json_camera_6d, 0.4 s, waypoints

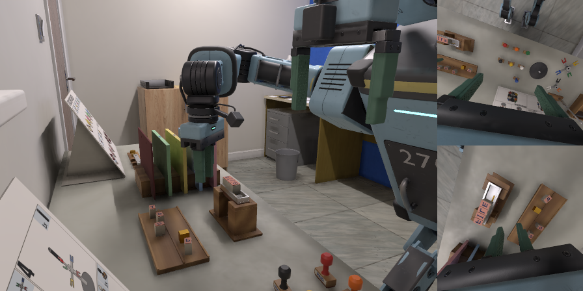R -31 64 674, 1 97 26, -44 24 -87, 27. L 143 -49 381, 1 97 26, 46 23 -86, 110. Base. Camera 365, -1 -97 -26
{"right": {"position": [-0.031, 0.064, 0.674], "rotation": [0.897, 0.108, -0.428, -0.441, 0.239, -0.865], "gripper": 0.027}, "left": {"position": [0.143, -0.049, 0.381], "rotation": [0.886, -0.126, 0.447, 0.464, 0.228, -0.856], "gripper": 0.110}, "base": [0.000, 0.000, 0.000]}

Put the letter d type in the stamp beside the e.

{"right": {"position": [-0.080, 0.076, 0.674], "rotation": [1.000, -0.011, 0.021, 0.023, 0.261, -0.965], "gripper": 0.027}, "left": {"position": [0.143, -0.049, 0.381], "rotation": [0.886, -0.126, 0.447, 0.464, 0.228, -0.856], "gripper": 0.110}, "base": [0.000, 0.000, 0.000]}
